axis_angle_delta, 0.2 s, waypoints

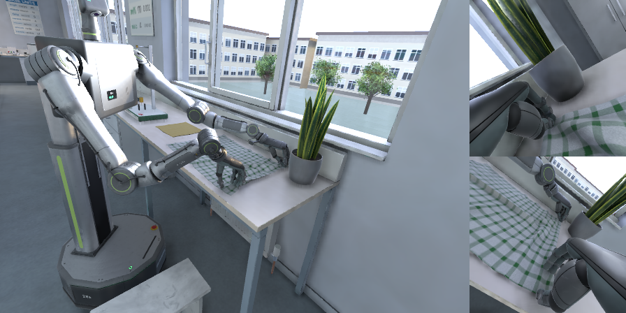R 682 -175 883, 1 2 -100, 72 70 2, 42, tips 18 26 148, 25 85 149, 5 86 149, -15 86 144, -33 88 130. L 954 115 867, 43 -15 -89, -84 31 -45, 0, tips 19 -57 146, 27 -64 150, 6 -58 148, -15 -57 145, -33 -60 130. Camera 738 -1000 1380, -4 91 -41, 99 8 9

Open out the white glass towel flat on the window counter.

right position: 0.3 0.2 -0.1; rotation: -0.56 -0.08 0.82 1.0; gripper: 4.2; thumb: 0.0 0.0 0.1; index: 0.0 0.0 0.0; middle: 0.0 0.0 0.0; ring: 0.0 0.1 0.0; little: 0.0 0.0 0.0
left position: -0.1 0.0 -0.3; rotation: -0.20 0.98 0.02 0.2; thumb: 0.4 -3.2 -1.8; index: -0.4 2.2 -1.0; middle: 0.0 1.0 -0.5; ring: 0.0 0.0 0.0; little: 0.0 0.0 0.0
